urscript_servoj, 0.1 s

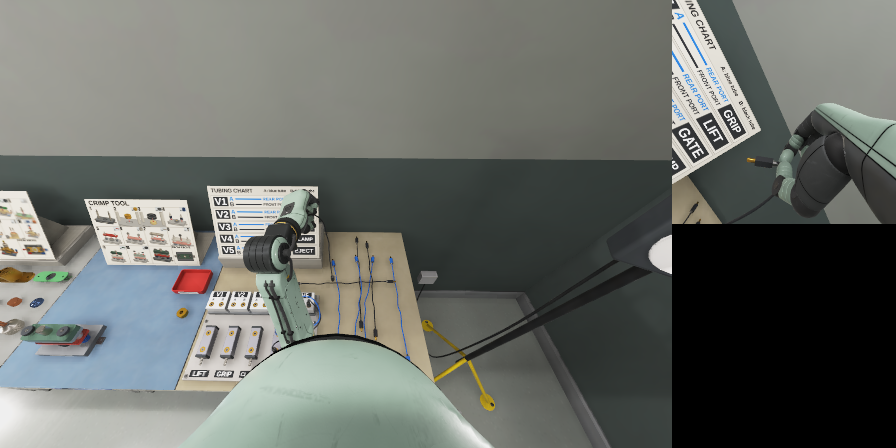R joints -26 11 142 -38 -88 -14, 575 70 408, 49 -45 -75, 87 19 45, 0, tips 23 47 128, 25 61 131, 8 54 76, -14 52 67. Torso joints 705. Base. Head 0 49. Camera 108 0 903, 66 0 -75, 0 -100 0
servoj([-0.4482, 0.1926, 2.4754, -0.6638, -1.5340, -0.2403])
rq_move(255)
set_thumb([0.023, 0.047, 0.128])
set_index([0.025, 0.061, 0.131])
set_middle([0.008, 0.054, 0.076])
set_ring([-0.014, 0.052, 0.067])
set_torso([0.705])
set_base([0.000, 0.000, 0.0000])
set_head([0.0014, 0.8513])

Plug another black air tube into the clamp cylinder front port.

servoj([-0.5306, 0.2348, 2.4360, -0.6570, -1.5719, -0.3453])
set_thumb([0.026, 0.069, 0.114])
set_index([0.030, 0.040, 0.114])
set_middle([0.008, 0.053, 0.076])
set_ring([-0.014, 0.051, 0.067])
